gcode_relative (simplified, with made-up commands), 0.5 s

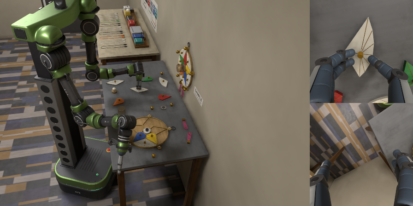R 520 -450 973, 0 0 -100, 0 100 0, 126, tips 0 -75 146, 12 74 147, -12 74 147. L 365 396 838, 0 0 -100, -19 98 0, 27, tips 0 23 145, 12 -21 146, -12 -22 147. Base. Camera 839 -1263 2110, -15 75 -64, 97 23 4

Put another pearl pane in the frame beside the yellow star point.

T2 G91 G1 X1.3 Y0.9 Z-7.0 A0.0 B0.0 C0.0 S27.0
